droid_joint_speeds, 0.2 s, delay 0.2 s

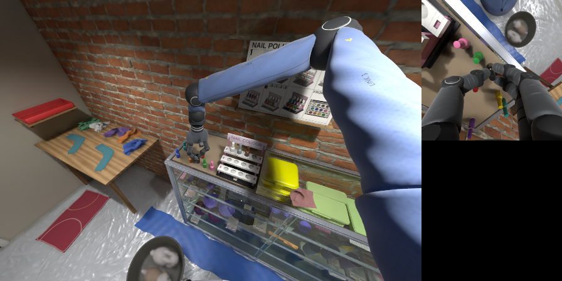R joints 110 14 -115 106 -62 13 77, 691 71 1194, -1 5 -100, -26 96 5, 4, tips 0 -14 176, 15 10 177, -15 15 178. Torso joints 943. Base. Head 0 40. Camera 145 -4 1768, 76 0 -65, 0 -100 0

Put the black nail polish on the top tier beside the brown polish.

[0.23, 0.33, 0.12, 0.38, -0.11, 0.09, 0.48, 1.00, 0.000, 0.000, 0.000, 0.000, 0.000, 0.000, 0.000, 0.000, 0.000, -0.002, 0.000, 0.000, 0.00, 0.00, 0.00]
